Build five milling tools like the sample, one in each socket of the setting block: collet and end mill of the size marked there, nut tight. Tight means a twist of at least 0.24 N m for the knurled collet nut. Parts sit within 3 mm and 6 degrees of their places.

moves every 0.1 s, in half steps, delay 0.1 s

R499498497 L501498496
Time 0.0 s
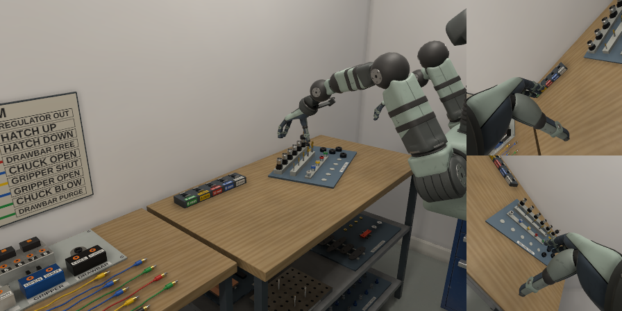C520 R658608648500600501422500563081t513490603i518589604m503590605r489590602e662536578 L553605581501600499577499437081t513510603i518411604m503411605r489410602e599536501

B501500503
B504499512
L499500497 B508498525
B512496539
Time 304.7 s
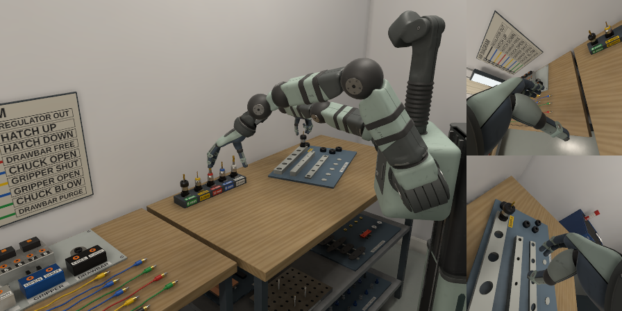C520 R580637704500600499589501545042t512512605i520566605m505567605r492534555e586592626 L495605521501600500598499481081t513510603i518411604m503411605r489410602e574536472

R564526529501454498500i500501500
R571530533501446498500e587424532
R581536543502436501500e617432534
R595544552502426501500
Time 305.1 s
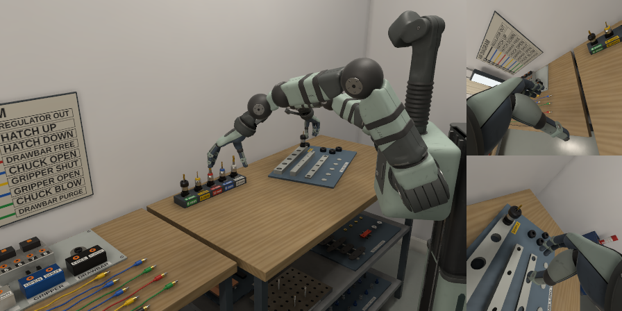C520 R593644711501600498571501571043t512512605i520567605m505567605r492534555e599579631 L495605521501600500598499481081t513510603i518411604m503411605r489410602e574536472

R603550558502420501500
R604552559501420503500
R596550553503428504500e590536522
R580542542504440502500e552546518
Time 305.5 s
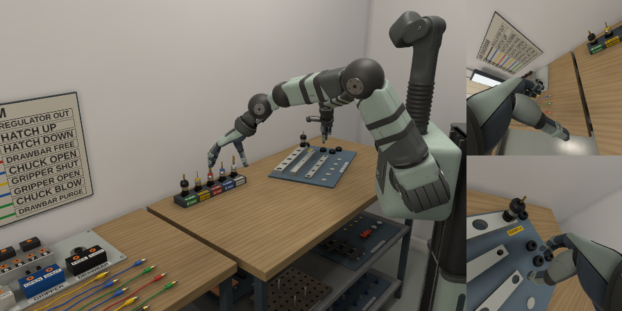C520 R614654723501600498523502597043t512512605i520568605m505567605r492534555e627575637 L496605521501600500598499481081t513510603i518411604m503411605r489410602e574536472

R552532525503462499500e523544512
R530524511501480498500e509538509
R514510503e500522504
R507502499502498501500
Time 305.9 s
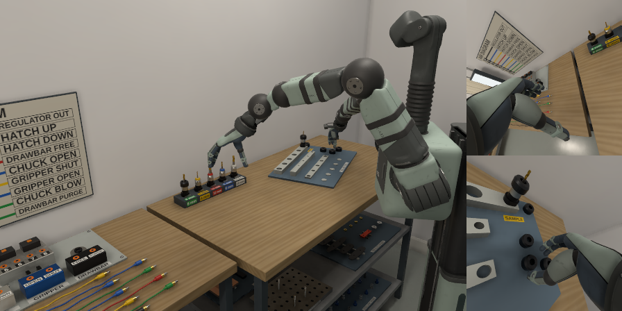C520 R624662729501600499492501600043t512512605i520568605m505567605r492534555e634583640 L495605521501600500598499481081t513510603i518411604m503411605r489410602e574536472

hold
hold
hold
hold
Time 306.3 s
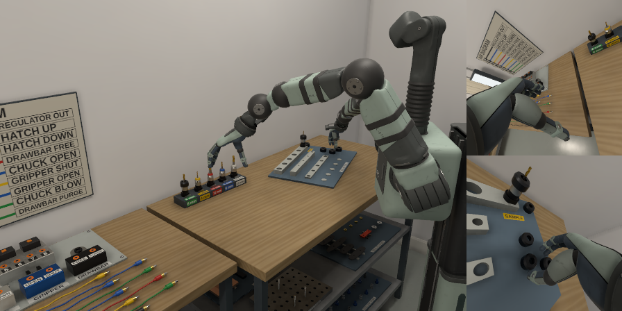C520 R625663729501600500491500600043t512511605i520568605m505567605r492534555e634584640 L496605521501600500598499481081t513510603i518411604m503411605r489410602e574536472

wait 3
R502496496
hold
hold
R497514501
R494532503
R496542503
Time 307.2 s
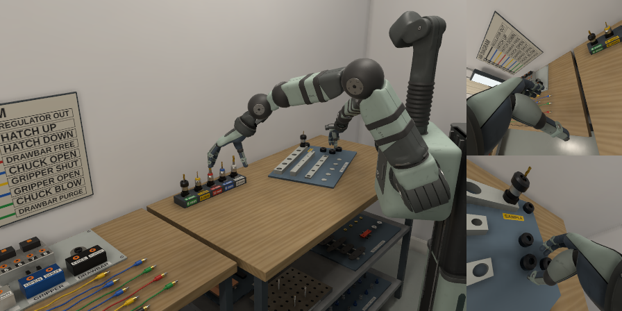C520 R625664730501600500491500600043t512511605i520568605m505567605r492534555e634585640 L496605521501600500598499481081t513510603i518411604m503411605r489410602e574536472

R500534500
R505518496
hold
R501496494
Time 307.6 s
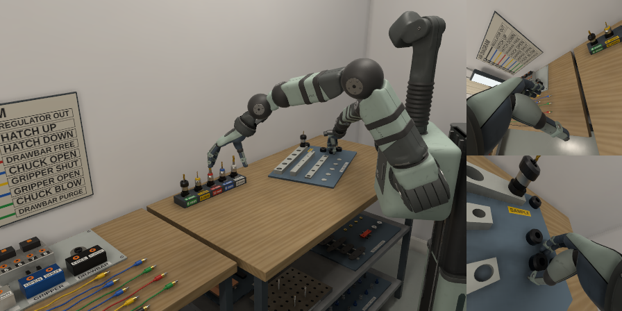C520 R624671731501600500492500600043t512511605i520568605m505567605r492534555e633592641 L495605521501600500598499481081t513510603i518411604m503411605r489410602e574536472

Rt500502500i500498500m500499500
Rt500505500i500495500m500495500
hold
Rt500505500i500495500m500495500
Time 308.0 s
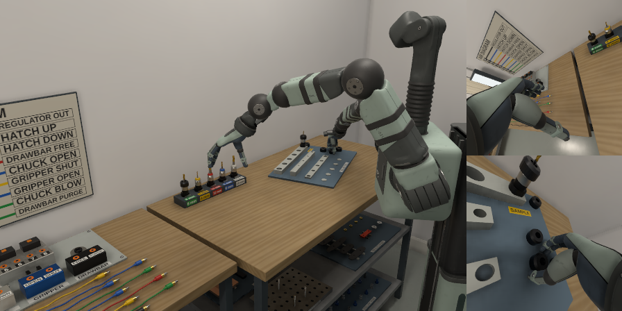C520 R624671731501600500492500600038t512514605i520564605m505564605r492534555e633593641 L495605521501600500598499481081t513510603i518411604m503411605r489410602e574536472

Rt500505499i500495500m500496500
Rt501505499i500499500m500499500
Rt502516496i499493499m500493498r500500498
Rt503527491i498488497m500487496
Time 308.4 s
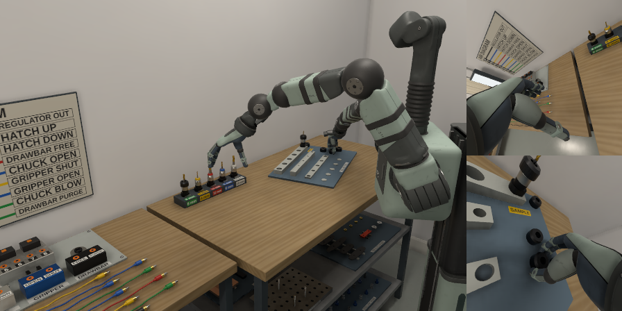C520 R624671731501600500492500600030t513518604i520560605m505561605r492534555e633593641 L496605521501600500598499481081t513510603i518411604m503411605r489410602e574536472

Rt503530489i498485496m499484494r500500498
Rt502527490i499487496m499485494r500500498
Rt501524492m500486495r500500498
Rt501520494i499490498m501489497r500500498
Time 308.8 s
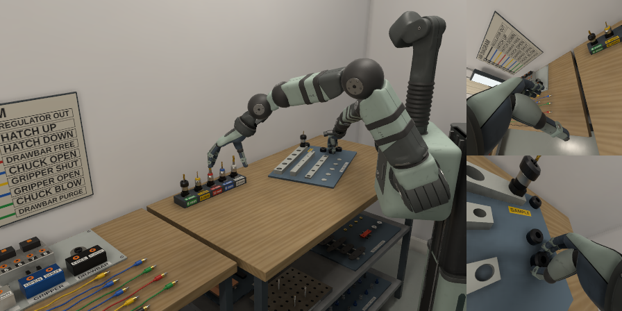C520 R624671731501600500492500600026t513521604i520559605m504560605r492534553e633593641 L495605521501600500598499481081t513510603i518411604m503411605r489410602e574536472

Rt500515496i499493499m501492498r500500498
Rt500511497i499495499m500494498r500500498
Rt500507498i499497499m500495498r500500498
R502484496t500504499i499498499m500497499r500501498
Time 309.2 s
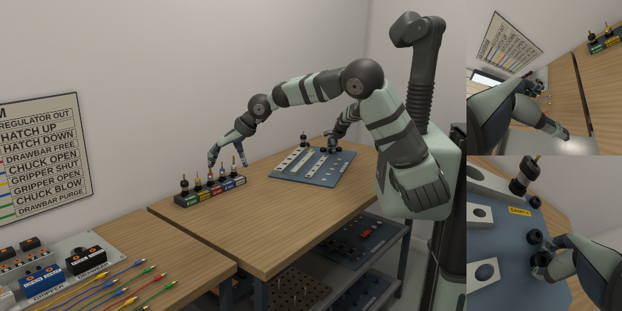C520 R624671731501600500492500600027t512520604i521559605m505561605r492534550e633593641 L495605521501600500598499481081t513510603i518411604m503411605r489410602e574536472

R503464495m500496499
R500430496t500509498i499496499m500494498
R503396495t501516497i499493499m500491498r500501500
R505378496t502520495i499491499m500489497r500501499e484424483
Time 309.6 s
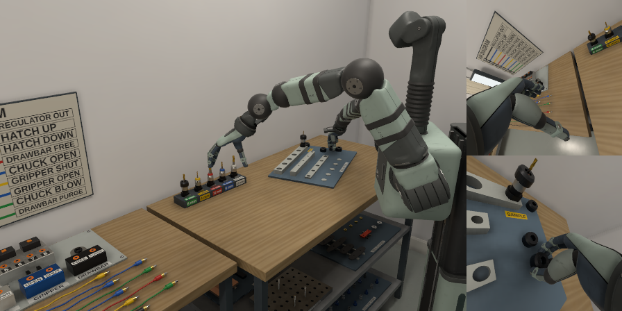C520 R624665731501600500491500600028t512519604i520559605m505560605r492535548e633587640 L495605521501600500598499481081t513510603i518411604m503411605r489410602e574536472

R505376496t502520494i499491498e482432479
R503396495t501517495i499492498m500491497
R502428496t501513497i499494499m500493498
R502460496t500509498i499496499m500494498
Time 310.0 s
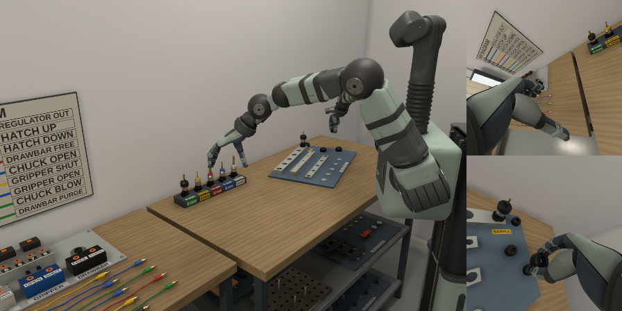C520 R624641730501600500491500600026t512520604i520559605m505560605r492536547e631572636 L495605521501600500598499481081t513510603i518411604m503411605r489410602e574536472

R503482499t500507499i499497500m500495499
Rt500505499i500498499m500496499
Rt500505499m500497499r500500501
Rt500504499i500499499r500499502
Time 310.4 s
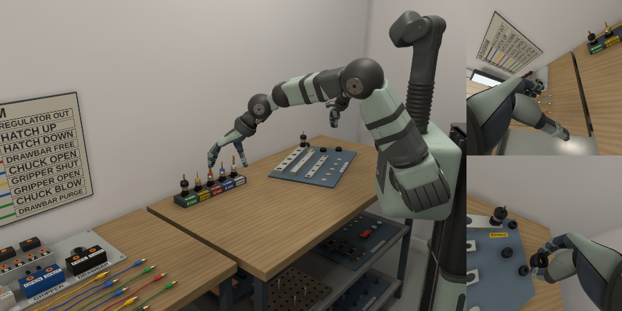C520 R624636731501600500491500600028t512519605i520559605m505560605r492536547e631570635 L496605521501600500598499481081t513510603i518411604m503411605r489410602e574536472

Rt500506499m500496499 B501501505
Rt501510498i499496499m500494498 B504503518
Rt501515496i499494499m500492497 B509507536
Rt501516496i499493499m500491497r500501499 B513511552
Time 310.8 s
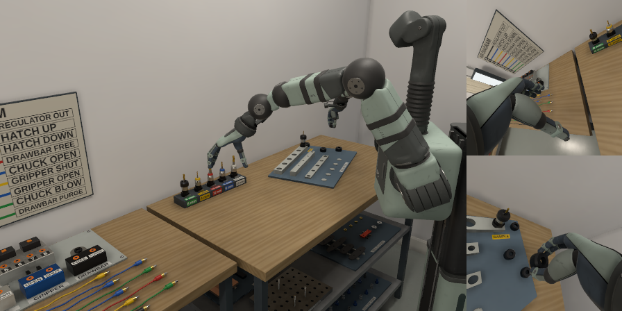C520 R620636730500600500489500599028t512519604i520559605m505560605r492535549e628570635 L495604518501600500599499483081t513510603i518411604m503411605r489410602e574536471

Rr500501498 B515513560
Rt501514497 B514512560
Ri499494499m500492498 B512510551
Rt501512497i499495499 B508507536
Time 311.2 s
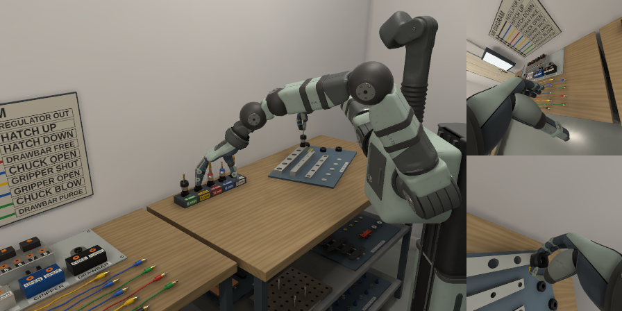C520 R577635720501600500474500596027t512520604i520558605m505560605r492536548e602569627 L488605490502600500600498499081t513510603i518411604m503411605r489410602e575536457

R513502503t501510498i499496499m500494498 B504504517
Rt501509498i499497499m500495498 B501501505
Rt501507499m500496499 B500500501
Ri500498500m500495499 B501500504
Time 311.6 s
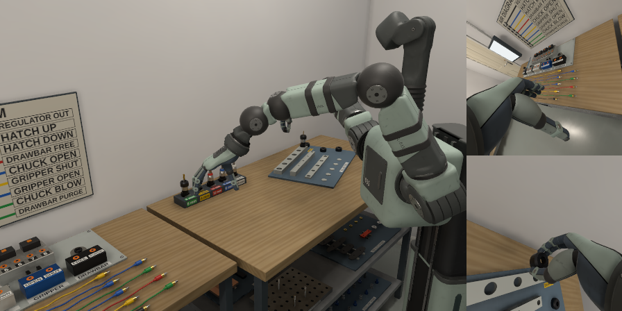C520 R562636714501600500467500594027t513519604i520559605m506560605r492536547e592570624 L489605479501600500600499506081t513510603i518411604m503411605r489410602e577536451

Rt500509498i500496499m499494498 B502501506
Rt500510498 B502502508
Rt500509498i499497499 B502502509
B503502510
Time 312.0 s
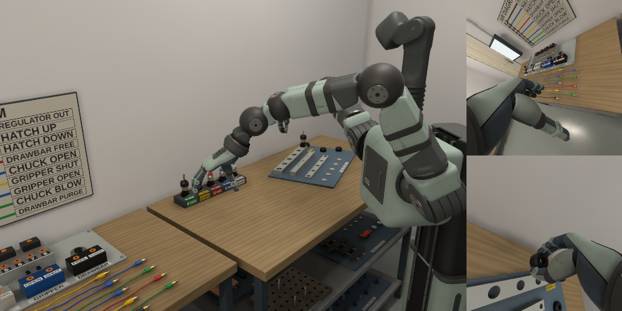C520 R557636713501600500466500594027t513519604i520559605m505560605r492536547e589570622 L488605476501600500600499507081t513510603i518411604m503411605r489410602e576536450

Rt500510498i499496500 B503502512
Rt500512497m501494498 B503503513
Ri500495499 B503503515
Rt500511498i500496499 B504503515
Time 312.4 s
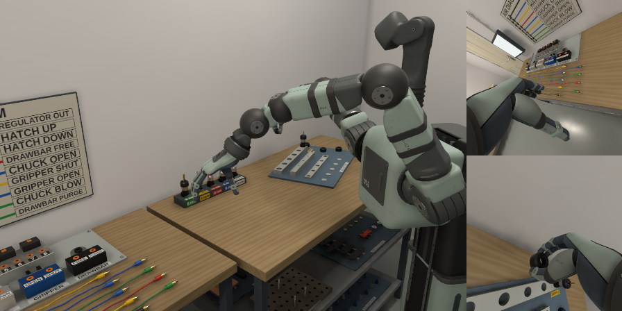C520 R550636709501600500462500593027t513519604i520559605m505560605r492536547e584570620 L488605471501600500599499511081t513510603i518411604m503411605r489410602e577536447

Rt500509498m500495499 B504503516
Ri499497499 B504503517
Rt500508499 B504503518
B505504518
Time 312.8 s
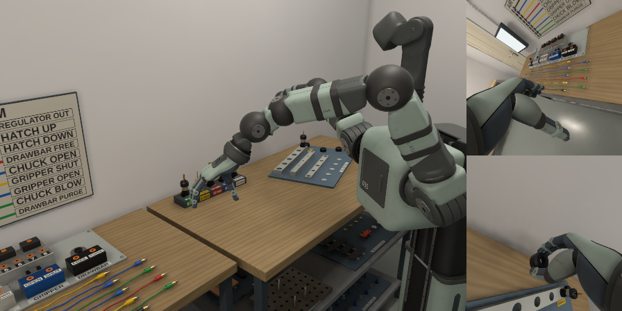C520 R539636704501600500458500591028t512519604i520559605m505560605r492536547e577570616 L488605463501600500599499515081t513510603i518411604m503411605r489410602e579536444

B505504518
Rt501508498 B505504518
Rt501507499i500498500m500496499 B504503519
Rt501506499i500499500r500500501 B504503518
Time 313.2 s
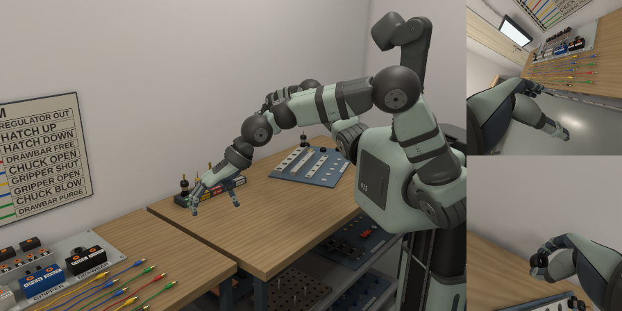C520 R526636697501600500454500589028t512519605i520559605m505560605r492536547e570570612 L489605454501600500598499520081t513510603i518411604m503411605r489410602e580536439

Ri500498500 B504503517
Rt500506499 B504504516
Rr500499501 B504503516
Rt500505499i499499500 B504503515
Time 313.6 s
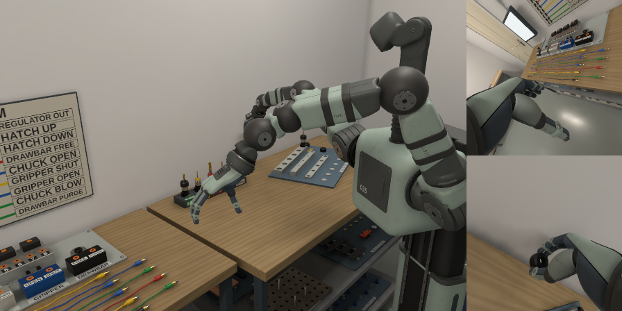C520 R515636690501600500449500586028t513519605i520559605m505560605r492536548e563570607 L490605445501600500597499525081t513510603i518411604m503411605r489410602e582536435

Rm500497499r500499501 B504503514
Rt500504499r500500502 B503503512
B502502511
Rt500506499i500498499m500496499 B502501510
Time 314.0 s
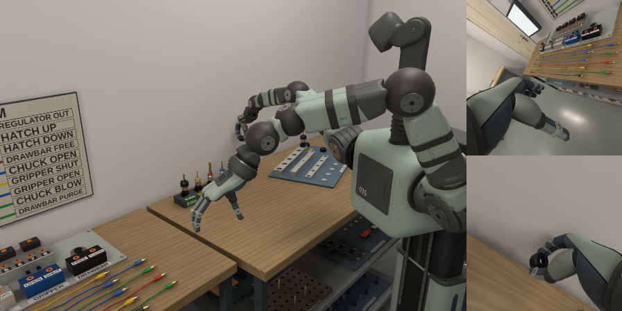C520 R506636684501600500446500584029t513519605i520559606m505560605r492535549e557570603 L491605438501600500596499529081t513510603i518411604m503411605r489410602e583536432

Rt500509498i500497499m500495498r500500499 B502501508
Rt500510498i500496499m500494498r500500498 B502501506
Rt500512497i500495499m500493498 B501501505
Rt500513497i499495499r500501498
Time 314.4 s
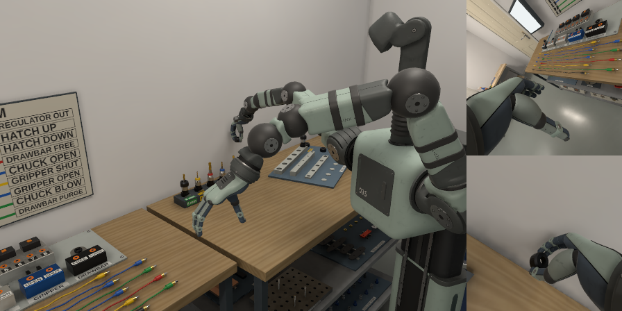C520 R501636680501600500444500583028t513519604i520559605m505560605r492535549e554570601 L492605434501600500595499532081t513510603i518411604m503411605r489410602e584536430

hold
B500501501
Rt501512498r500500499 B501501503
B501501504
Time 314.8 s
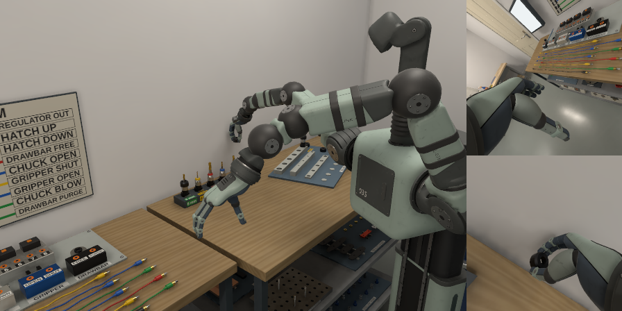C520 R500636679501600500443500582027t512520604i520559605m506560605r492536548e554570600 L493605433501600500595499532081t513510603i518411604m503411605r489410602e585536430

B502501505
Rt501510498i500496499m499494498 B502501507
Rt500508498i500497499m500495498 B502501508
Rt500506499i500498500m500496499 B502501508
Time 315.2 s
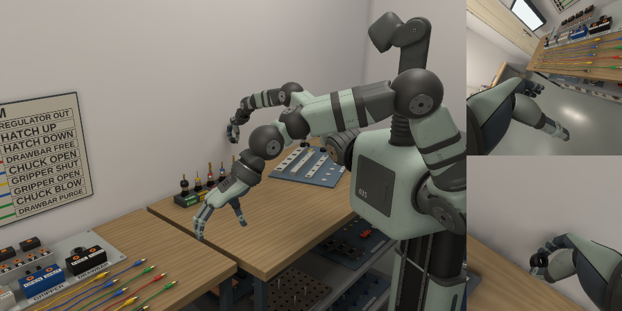C520 R497636677501600500442500581027t512520605i520559605m505560605r492536547e551570598 L493605431501600500594499534081t513510603i518411604m503411605r489410602e585536429

Rt500505499i500499500r500500501 B502502508
Rt500507499i499498500m500495499 B502502508
B502502508
Rm500496499 B502501507
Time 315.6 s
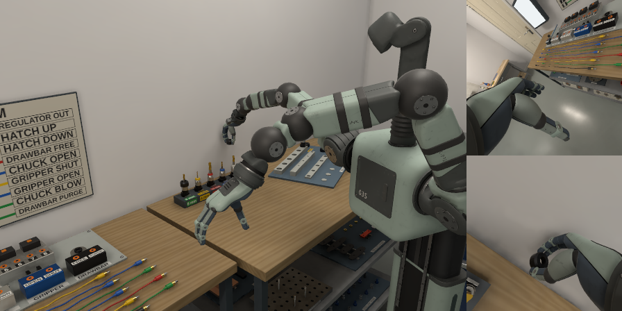C520 R492636673501600500440500580028t512519605i520559605m505560605r492536548e549570596 L494605427501600500593499536081t513510603i518411604m503411605r489410602e586536427

Rt500506499r500500501 B501501505
Rt500505499i500499500m500497499r500499501 B501500504
Rt500504499m500498499r500499502
Rt500503499i500501500m500499499r500499502
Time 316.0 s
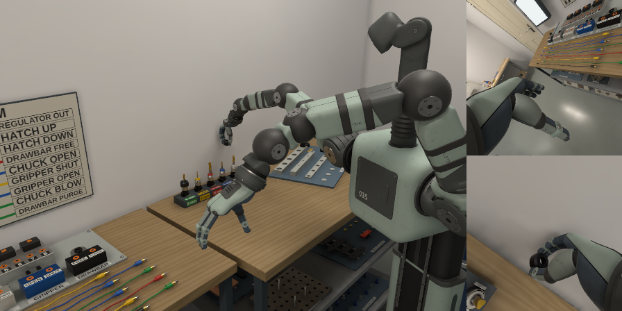C520 R489636670501600500439500579028t512518605i520559605m505559605r492536548e547570594 L495605424501600501593499537081t513510603i518411604m503411605r489410602e587536426

Rr500499503
Rt500507499i500499499m501499499
Rt501511498i500496499m501497499r500500501
Rt501515497i499494499m501495498r500501498
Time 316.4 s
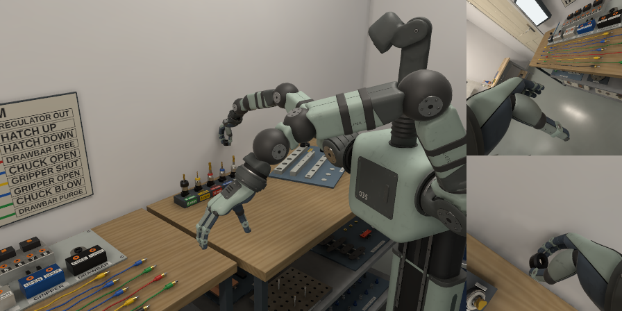C520 R489636670500600500439500579029t512518604i520559605m504559605r492534551e546570594 L495605424501600500593499537081t513510603i518411604m503411605r489410602e587536426

Rt501516496m500494497r500500498
Rt501514497m500494498r500500498
Rt500512497i500496499m500495498r500500498
Rt500511498i500497499m501496498
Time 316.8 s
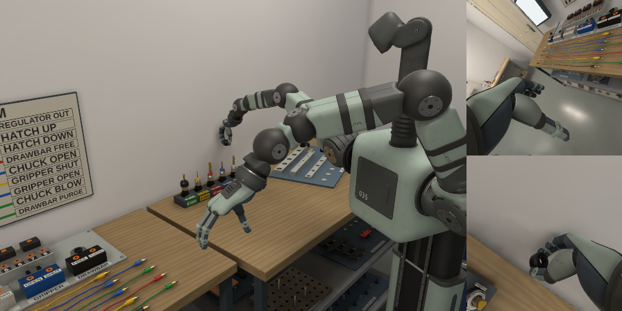C520 R489636670500600500439500579027t513519604i520558605m504559605r492534550e546570594 L495605424501600500593499537081t513510603i518411604m503411605r489410602e587536426

Rt500510498r500501498
R502498499500500500500m501497499
Rt500510498i499498500
Rr500501499
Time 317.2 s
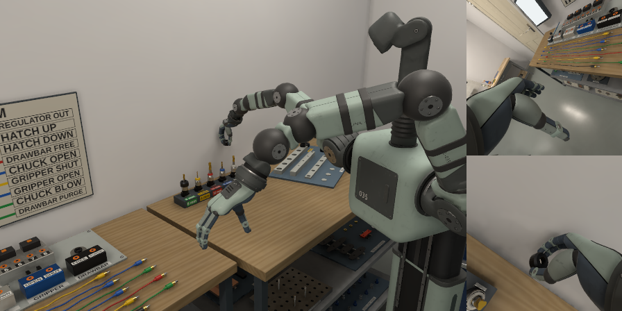C520 R489636670500600501439500579027t512519604i520558605m505559605r492535547e546570594 L495605424501600500593499537081t513510603i518411604m503411605r489410602e587536426

hold
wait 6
R502498499500500500500
hold
hold
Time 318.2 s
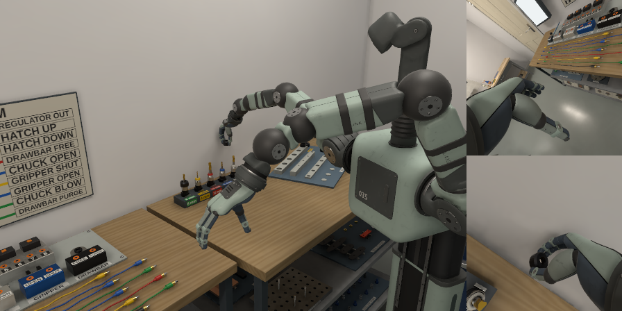C520 R489636670500600501440499580028t512519604i520559605m505559605r492536546e546569594 L495605424501600500593499537081t513510603i518411604m503411605r489410602e587536426

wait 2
R495498482500486500500t499508498m500496498
R484498463500470500500t499507499r500500501e495490491
R472498438500450500500e488488486
R462500416500436500500t501509498i500497499m500495498e485492485
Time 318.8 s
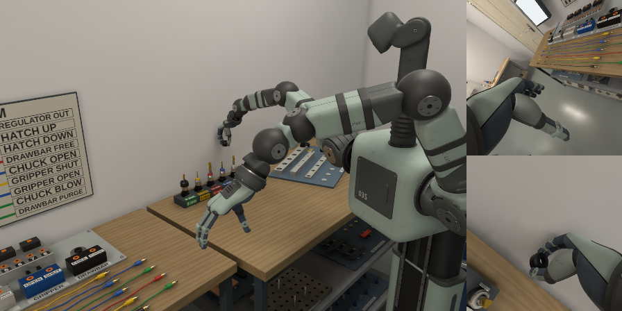C520 R487636667500600501432499573028t512519604i520559605m505560605r492536547e546568593 L495605424501600500593499538081t513510603i518411604m503411605r489410602e587536426

R453500400498422501500t501510498e489504492
R449500393498416501500
R448502391498414501500t501511498i499496499m500494498
R446502391498412501500t501513497i499495499m500493498
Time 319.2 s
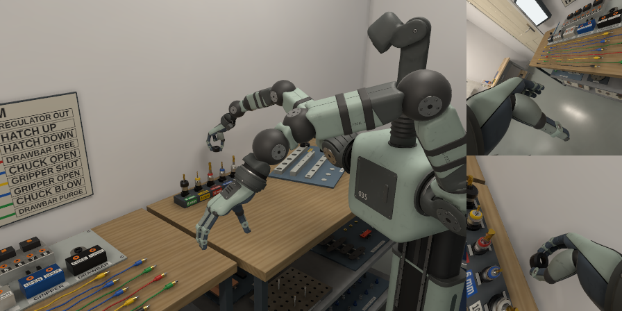C520 R477636647500600501404500529028t512519604i520559605m505560605r492536547e544567590 L495605424501600500593499538081t513510603i518411604m503411605r489410602e587536426

R447502392498412501500
R449504398498418501500r500500499
R461508414499432503500
R472512433499448503500
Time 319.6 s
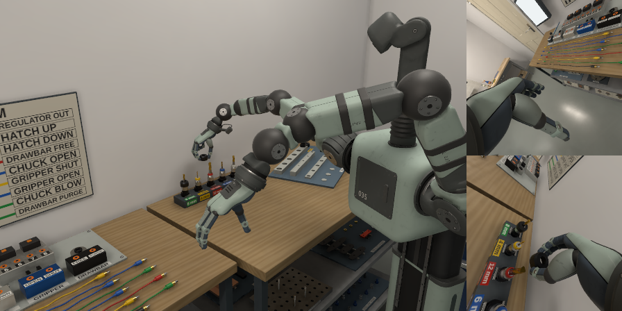C520 R465638625500600500405500469027t512519604i520559605m505560605r492536547e540577593 L495605424501600500593499538081t513510603i518411604m503411605r489410602e587536426

R487518461498470501500
R499520482500486500500
R504512495
hold
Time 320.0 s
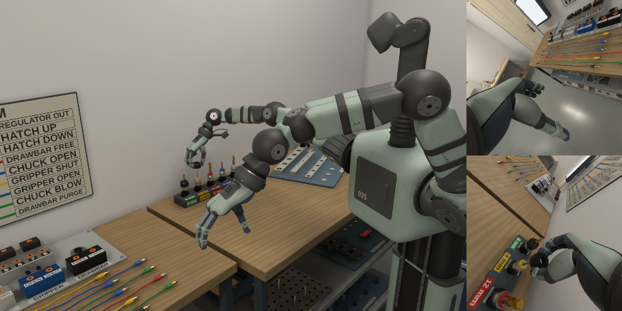C520 R461642617500600500416500445027t512520604i520559605m505560605r492536546e537586593 L495605424501600500593499537081t513510603i518411604m503411605r489410602e587536426

R505498497
hold
R504496495
hold
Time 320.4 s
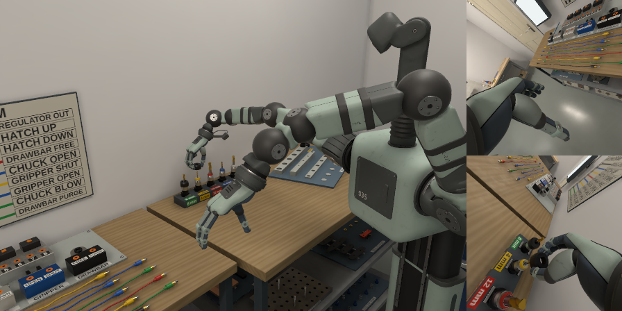C520 R461643617500600500416500445027t512520604i520559605m505560605r492536546e537586593 L495605424501600500593499537081t513510603i518411604m503411605r489410602e587536426

hold
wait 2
R505512493t502512498
R504526491
R505532493
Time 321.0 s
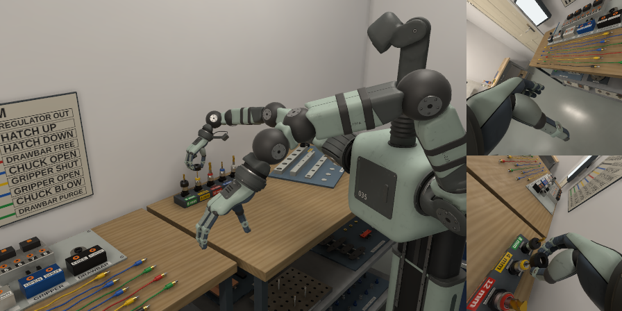C520 R461645616500600500416500445027t512519604i520559605m505560605r492536546e537586593 L495605424501600500593499537081t513510603i518411604m503411605r489410602e587536426

R505530497t501511498
R505528497t500509498i500496499m500494498
R505524497t500508499i500497500m500495499
R505520497t500507499m500496499r500500501
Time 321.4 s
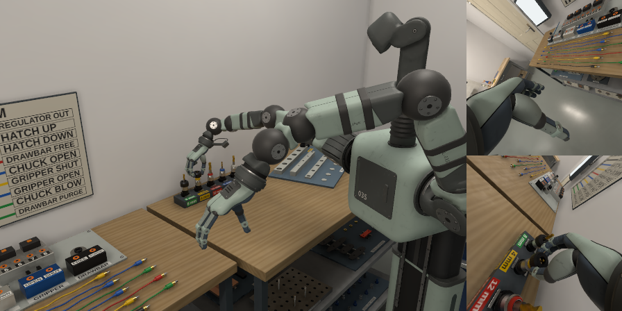C520 R461652616500600500416500445027t513519605i520559605m505560605r492536546e536589593 L495605424501600500593499537081t513510603i518411604m503411605r489410602e587536426

R505516497t500506499i499498500
R504508495t500505499m500497499r500499502
Rt500504499i499499499r500499502
R505500497t500504499m500498500r500499503
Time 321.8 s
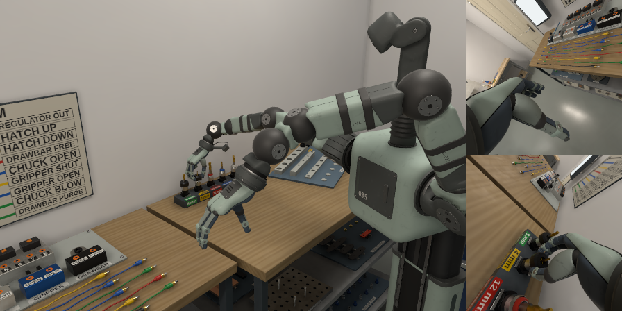C520 R461655616500600500416500445028t512518605i520559605m505560605r492536548e536591593 L495605424501600500593499537081t513510603i518411604m503411605r489410602e587536426

Rt501505499
R505500497500502500500t501509498i500498500m500496499
R504498495500512500500t501515497i500495500m500493498
R503498496500528500500t502519495i500492499m500491497r500500498
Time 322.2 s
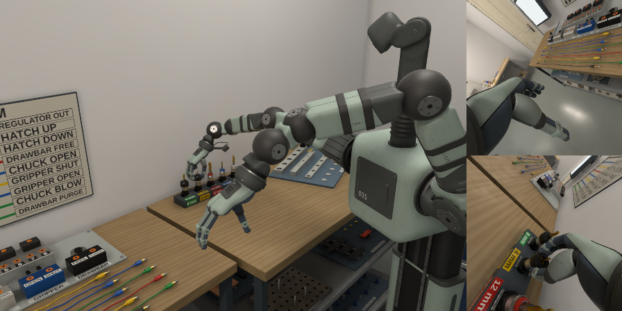C520 R461655616500600501416500446028t512519604i520559605m505560605r492535550e536590593 L495605424501600500593499537081t513510603i518411604m503411605r489410602e587536426

R502498495498548501500
R503498496500568500500t503515497i499495499m500493498
R502496499500588500500t503512497i499497499m500494498r500501498e485406440
R503496501502600499500t503510498i499498499m500495498
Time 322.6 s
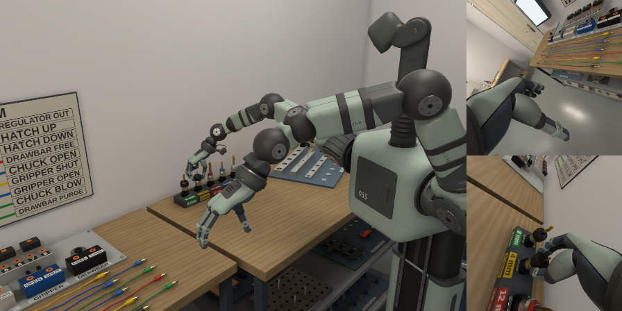C520 R460655615500600500402500482027t511519604i520558605m505559605r492535549e534577587 L495605424501600500593499538081t513510603i518411604m503411605r489410602e587536426

R503496501502606499500t503508499m500496499
R503496501502608499500t502507499i499498500
R502496499502608499500t502510498i499497499m500495498
R503498498502606499500i499496499m500494498
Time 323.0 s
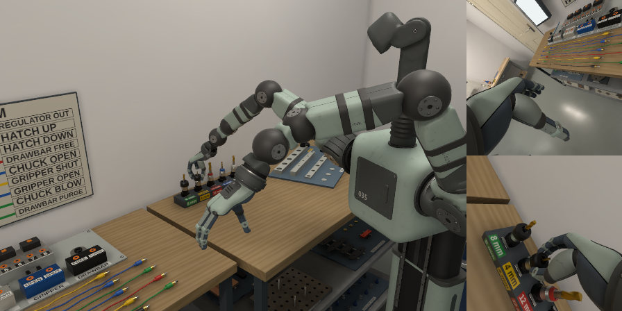C520 R460654616500600500416500554028t512519604i520559605m505560605r492536547e530563573 L495605424501600500593499538081t513510603i518411604m503411605r489410602e587536426

R503496498502608499500
R502496499502610499500t502511498i499495499
R503496501503608498500t501513497i499494499m500493498
R504496500503606498500
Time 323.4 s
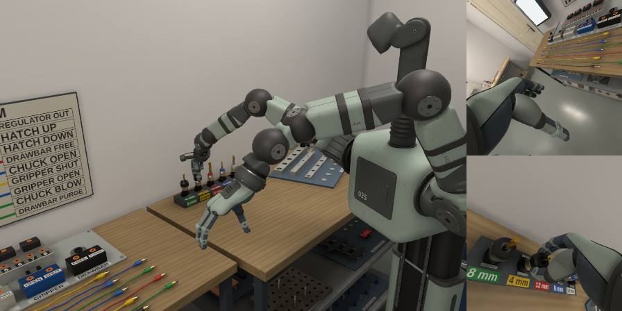C520 R460654616501600500478500598028t513519604i520559605m505560605r492536547e521568561 L495605424501600500593499537081t513510603i518411604m503411605r489410602e587536426

R504496500503590501500
R503498498501570502500t501509498i500496499m500495498
R505496497500544500500t501503500i500499500m500498500
R505496497500522500500t501500500i500501500m500501500
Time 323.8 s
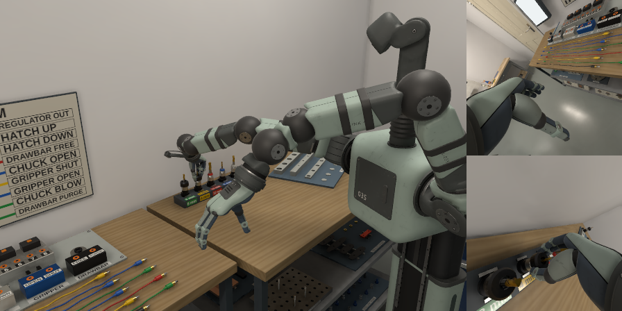C520 R460655616500600501536499593028t512519604i520558605m506560605r492536547e513588555 L495605424501600500593499537081t513510603i518411604m503411605r489410602e587536426

R505496497500508500500t501500500
Rt501499500i499501500m500501500
Ri500501500m500501500
Rt500497500i500503500m500503500
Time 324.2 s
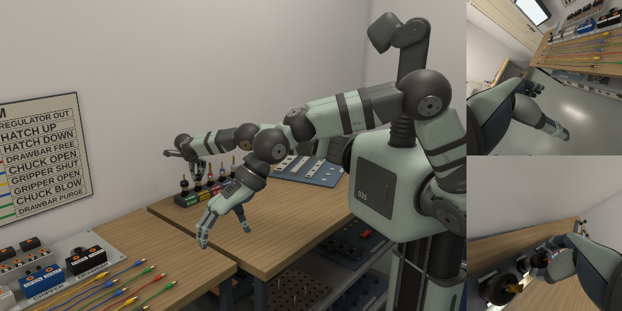C520 R460654616501600500542499591031t512517605i520561605m506562605r492536547e512594556 L495605424501600500593499537081t513510603i518411604m503411605r489410602e587536426

Rt500495500i500506500m500505500r500499502
Rr500498505
Ri500503500m500502500r500498505
R504498500500494500500r500499505
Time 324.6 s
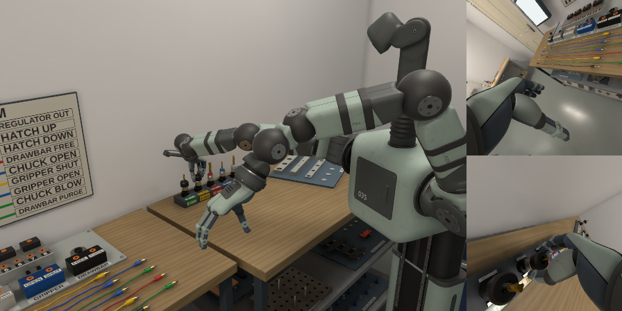C520 R460654616501600500542499591041t512513605i520566605m506566605r492534550e512594556 L495605424501600500593499538081t513510603i518411604m503411605r489410602e587536426

R504498500500472500500r500500504
R506496499500446500500
R505494497500418500500
R505496497498404501500e543392531
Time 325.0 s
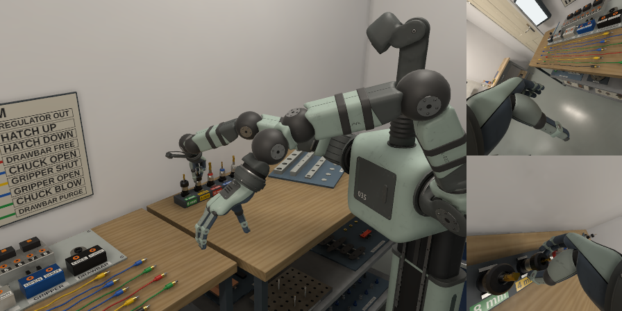C520 R460654616501600500517499599041t512512605i520566605m506566605r492534555e513585556 L495605424501600500593499537081t513510603i518411604m503411605r489410602e587536426

R505498497499396503500
R503498498499394503500
R501498497498390501500
R502498499498392501500
